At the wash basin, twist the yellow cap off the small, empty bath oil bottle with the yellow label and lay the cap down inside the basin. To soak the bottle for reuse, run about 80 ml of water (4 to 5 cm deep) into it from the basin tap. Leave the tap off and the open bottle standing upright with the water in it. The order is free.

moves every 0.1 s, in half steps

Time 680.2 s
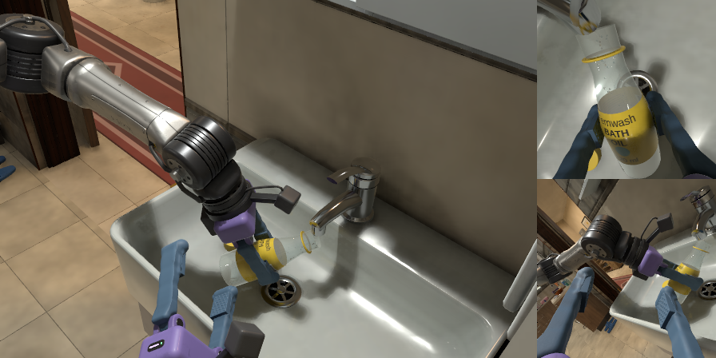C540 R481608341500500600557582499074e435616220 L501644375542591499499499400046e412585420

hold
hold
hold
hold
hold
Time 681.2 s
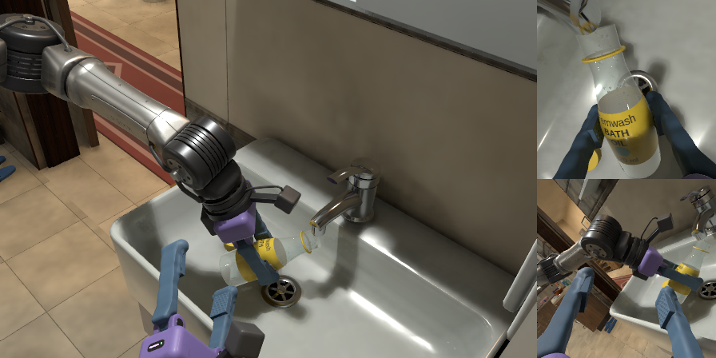C540 R481608341500500600557582499074e435616220 L501644375542591499499499400046e412585420

hold
hold
hold
hold
hold
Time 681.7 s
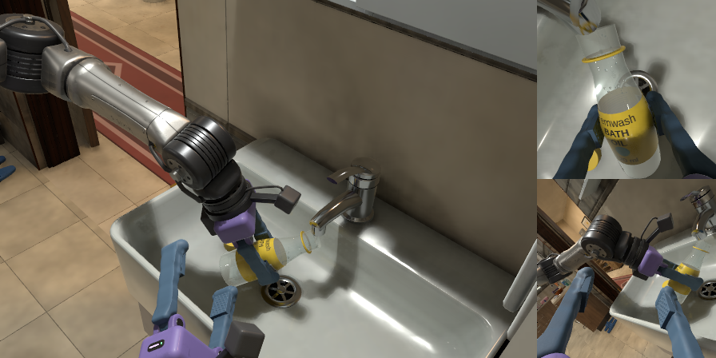C540 R481608341500500600557582499074e435616220 L501644375542591499499499400046e412585420

hold
hold
hold
hold
hold
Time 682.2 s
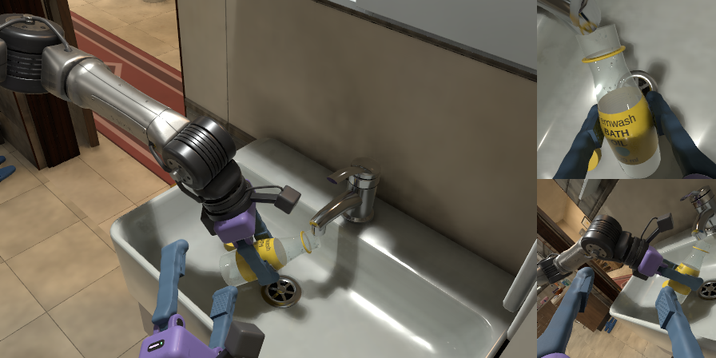C540 R481608341500500600557582499074e435616220 L501644375542591499499499400046e412585420

hold
hold
hold
hold
hold
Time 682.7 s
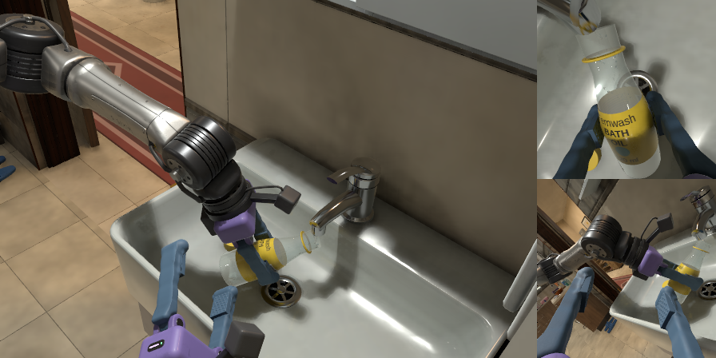C540 R481608341500500600557582499074e435616220 L501644375542591499499499400046e412585420

hold
hold
hold
hold
hold
